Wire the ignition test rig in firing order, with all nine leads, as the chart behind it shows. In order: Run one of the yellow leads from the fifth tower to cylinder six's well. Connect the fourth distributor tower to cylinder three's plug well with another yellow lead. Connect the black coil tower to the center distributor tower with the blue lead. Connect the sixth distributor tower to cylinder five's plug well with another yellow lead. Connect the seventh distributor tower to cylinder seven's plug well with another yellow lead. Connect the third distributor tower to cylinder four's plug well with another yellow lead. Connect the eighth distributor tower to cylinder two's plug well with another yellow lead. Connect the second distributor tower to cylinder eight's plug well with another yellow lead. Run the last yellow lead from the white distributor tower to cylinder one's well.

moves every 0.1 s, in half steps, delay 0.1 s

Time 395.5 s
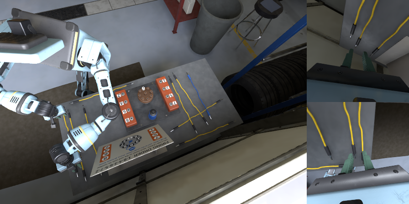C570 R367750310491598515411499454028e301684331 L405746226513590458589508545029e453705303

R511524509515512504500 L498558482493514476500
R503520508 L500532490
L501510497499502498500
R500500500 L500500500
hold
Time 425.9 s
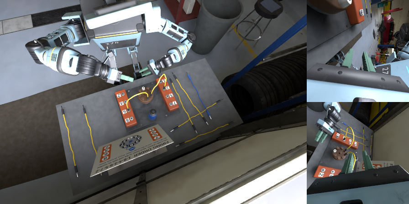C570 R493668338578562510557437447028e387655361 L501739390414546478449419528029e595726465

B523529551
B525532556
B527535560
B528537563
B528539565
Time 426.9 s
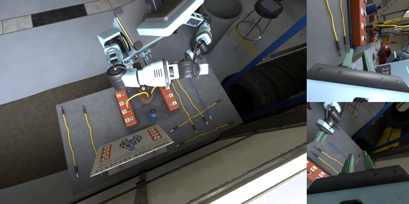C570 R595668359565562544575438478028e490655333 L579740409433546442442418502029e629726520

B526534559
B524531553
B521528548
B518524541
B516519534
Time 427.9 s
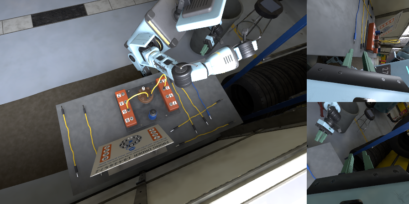C570 R649668396550562560578438500028e551655339 L619740439452546425444418486029e636726556

hold
hold
hold
hold
hold
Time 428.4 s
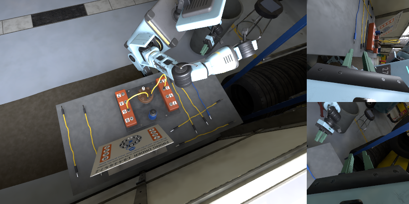C570 R648668396550562560578437499028e550655339 L619740439452546426444418486029e636726555

R489524473492496503500 L494496487506504498500
R480552446485494506500 L486492476513510498500
R473576421480494509500 L480488463521514495500
R467590412473492511500 L475486456524514493500
R465594410467492512500e474514479 L474488455528514491500
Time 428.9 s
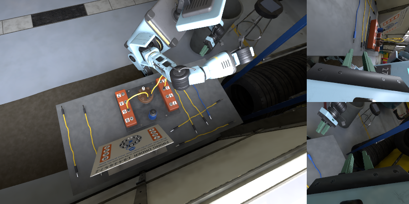C570 R644680383545572554581442510028e546660334 L615737433448555435441422481029e644729539

R467594412465494512500e474506484 L474492458531514489500
R467594412462496511500 L475494456531512486500
R467596412462498511500 L475496456531510481500
R473598407460500513500 L470498463531510479500
R481596404460504513500e495506496 L465500470531508474500
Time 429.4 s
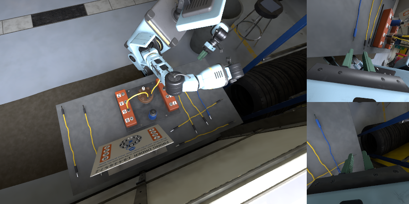C570 R634706358534590528585458531028e540663329 L608736421451577460428438468029e654724507

R485594406460508513500 L464502476529504471500
R487596410459510514500 L464504476526502468500
R484600419455512516500 L470514463530504465500
R481604429451512517500 L475530445533506463500e472444369
R476598446451508514500 L486550430537508465500e460432370
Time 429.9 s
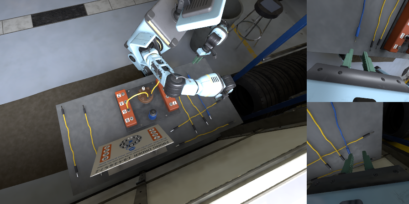C570 R630734334521597488592485535028e544666330 L599738412475596487413472459029e651711475

R476590465459506511500 L497562427536508471500e449438382
R484574480475504505500e523534501 L500562450525506480500e458460420
R495552489487500502500e511536495 L499552477515504490500
R497528495 L501530494506502498500
R501508502 L500510500
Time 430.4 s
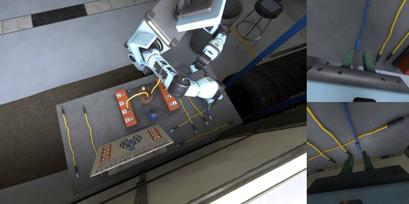C570 R625753326513592462594500534028e549672331 L597753399495599513408501461029e642703456

hold
hold
hold
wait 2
R500498500
hold
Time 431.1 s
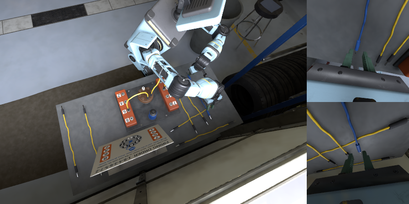C570 R625754326514591462594500534028e549672331 L597753399495599513408500461029e642703457

hold
hold
R505522489493500497500 L499526503511502505500
R510546479489498495500e504542492 L499550506520504508500
R509556474492496496500e504552492 L498558508516504506500e490520492
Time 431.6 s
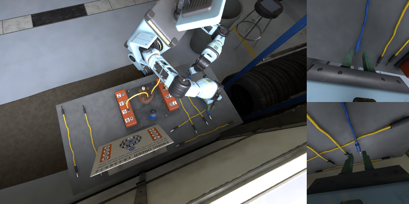C570 R627758324515590458594500535028e550676331 L597759400492598520407500462029e641706455

R508550473 L498552508e496526501
R508538483 L497538507e497528507
R505528489500500500472 L497528507500500500471
R503514493 L498516504
L498506501
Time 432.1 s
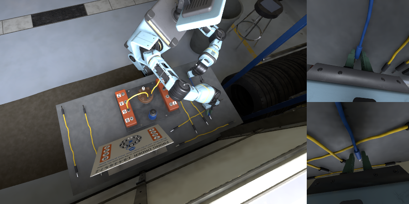C570 R628768320517589457593500536014e552683330 L597768401491597523407500463014e640711456

hold
R500494500500502500500 L503498501498500501500
R503468501504510492500 L518482498492502503500
R505434504509520484500 L540462495485504506500
R507406510515532473500 L569442492474508508500
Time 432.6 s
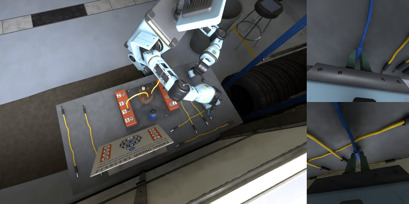C570 R628761320519589459596493528014e549680329 L601764401489598517407496464014e643709460

R508392519521540467500 L590434490466510511500
R509386523524542464500 L599430489462512509500
R509386528524540464500e458458492 L597430490461514507500
R510388532524538464500e461458495 L597428490461514503500
R511388538525534466500e467464498 L599426493460512501500
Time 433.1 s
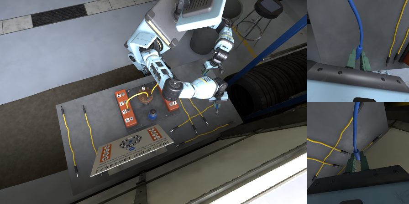C570 R631730327535588468590459487014e538669326 L627745398482597485404479480014e655703480

R513392544526530468500e474468501 L598422494460512501500
R515394550527528469500e483472504 L595420494460512501500
R520392554527524472500e488468508 L594416492458512499500
R522394553525522473500e498470511 L591416491459512496500
R526396552526520475500e503468515 L591416489459512494500
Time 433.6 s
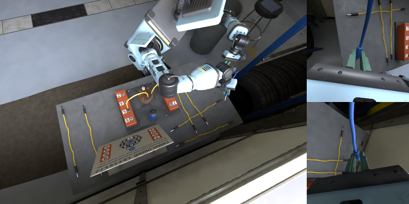C570 R635700340552582478568444453014e534660328 L653723396479585451403476500014e659700496

R528398549528518476500e510468518 L589418485460512491500
R530400547527518479500e515468522 L588420484462512487500
R530406545526518482500e519470524 L583428483467510484500
R528422534523514487500 L568442486475508485500
R522440521518510490500 L550456488484506487500
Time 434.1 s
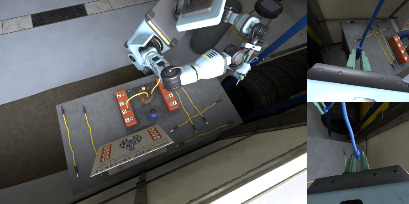C570 R643674352564576488549448430014e538652334 L675702392481568429402490516014e659697496

R513470508510506493500 L525480495492502491500
R504490502 L506494498
L500500500
R500500500
hold
B500501496
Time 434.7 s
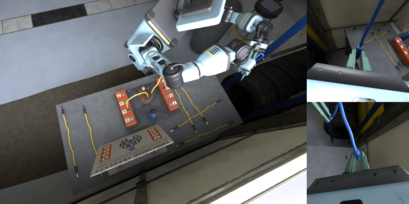C570 R645670354566575489545450426014e539651335 L679700391483566426402494518014e659696496

B499502489
B498504480
B498506472
B498508465
B497509458
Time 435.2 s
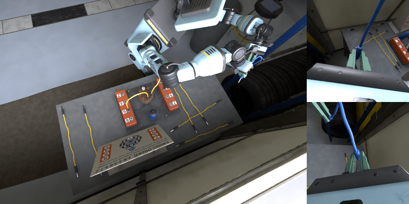C570 R637670348565575485540450423014e529651337 L674700383478566428403494524014e662696487

B497511450
B497512444
B496513439
B496515434
B496516429
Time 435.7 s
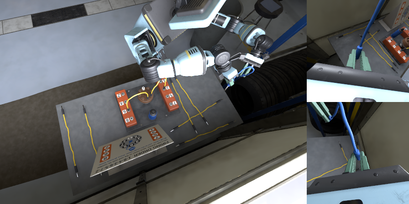C570 R614671334560575472524450417014e504651346 L657700361463566434410494544014e667696464

B495516425
B495517422
B495518419
B496518418
B496518418
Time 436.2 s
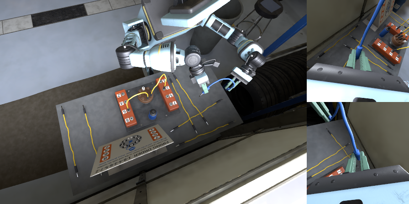C570 R576670324549575455498450414014e474651368 L625700337446566448427494568014e664696432

B495518418
B495518419
B495517421
B496516423
B496516426
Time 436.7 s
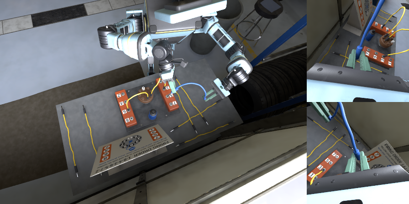C570 R535670325533575443472450418014e451651398 L586700323432566467451494587014e652696401

B496515430
B496514435
B496513441
B496512447
B497510453
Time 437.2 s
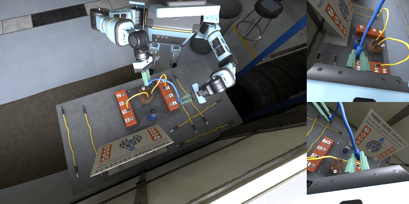C570 R503671335518575436453450428014e441651426 L552700321426566484474494596014e636696381

B498509460
B498507467
B498505475
B499504483
B499502491
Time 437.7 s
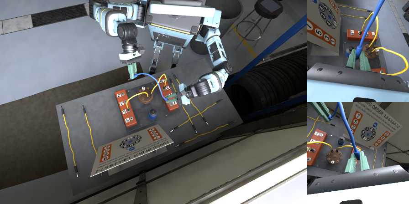C570 R488671344510575434444450434014e438651439 L534700323425566494487494599014e627696372

hold
hold
hold
hold
R501534512498518489500 L489510495498500508500
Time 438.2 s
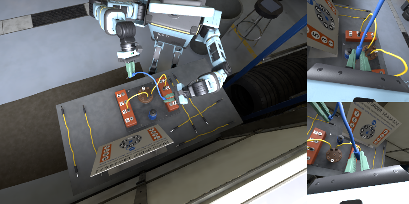C570 R487671344509575434443450435014e438651440 L533700323425566495488494599014e627696372

R501570523498536479500 L477520491494500516500
R503592529498548472500e474530508 L466528489493500522500
R507598532496556469500 L462528490492498524500
R505610533494558466500 L462532490492498527500
R498614533490554463500 L465532488491498526500
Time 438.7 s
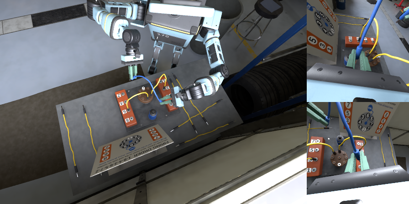C570 R488692351498572430413464466014e432659442 L525706321415551491488497599014e626708373

R504614527485552464500 L468532485492496524500
R517606515481550465500e505554465 L472528483492494524500
R548574489474550472500e545540431 L481528479494492523500
R579536463467550479500e593532398 L491526477497490521500
R578522462469540487500 L498532482498492516500
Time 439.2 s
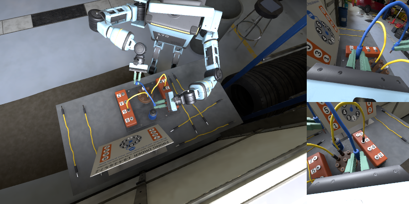C570 R495717353483560422402492515014e439671427 L518714316406530484483501599014e623720377

R554528476478524493500 L500536490500496510500
R525524490488512496500 L499530498501498504500
hold
R501502502 L500502500
L502500499
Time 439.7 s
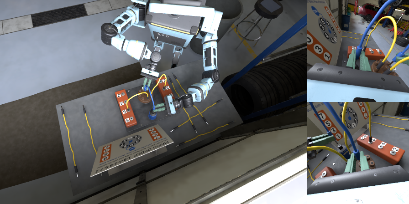C570 R505722349472550418405500532014e449676419 L518720314405524481480500598014e622725379

hold
hold
hold
L501498502
hold
hold
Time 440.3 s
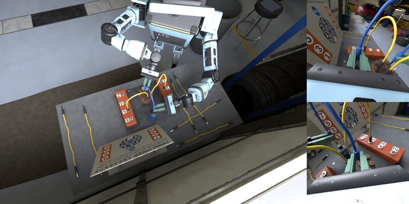C570 R505722349472550418405500532014e449676419 L518720314405524481480500598014e623725379

R502510499 L499508498
R503520498 L497518499498500501500
R503524498 L497524499
R504526499 L498524501
R503536501502500499500e504514495 L499532503502500499500
